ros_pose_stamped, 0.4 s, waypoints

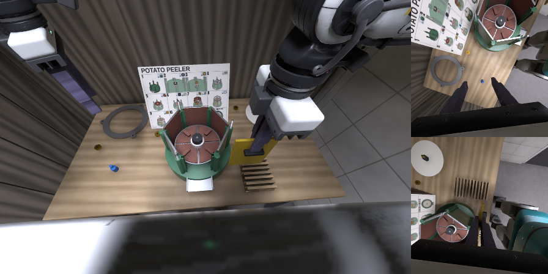R 309 -135 309, -1 -1 -100, -100 -2 1, 7. L 451 293 345, 0 0 -100, -86 -51 0, 70. Base. Head -3 56. Camera 141 -4 600, 56 -3 -83, -5 -100 0
right_pose: {position: {x: 0.3090, y: -0.1352, z: 0.3087}, orientation: {x: 0.713, y: -0.701, z: 0.000, w: 0.004}}
right_gripper: {position: 0.0067}
left_pose: {position: {x: 0.4510, y: 0.2929, z: 0.3447}, orientation: {x: -0.869, y: 0.494, z: 0.001, w: 0.002}}
left_gripper: {position: 0.0699}
base: {forward: 0.0000, left: 0.0000, turn_left: 0.000}
head: {pan: -0.052, tilt: 0.977}

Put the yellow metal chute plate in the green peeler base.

right_pose: {position: {x: 0.3380, y: -0.0017, z: 0.3388}, orientation: {x: 0.712, y: -0.702, z: -0.001, w: 0.001}}
right_gripper: {position: 0.0000}
left_pose: {position: {x: 0.4507, y: 0.2929, z: 0.3448}, orientation: {x: -0.869, y: 0.494, z: 0.000, w: 0.001}}
base: {forward: -0.0001, left: 0.0000, turn_left: 0.000}
head: {pan: -0.050, tilt: 0.976}
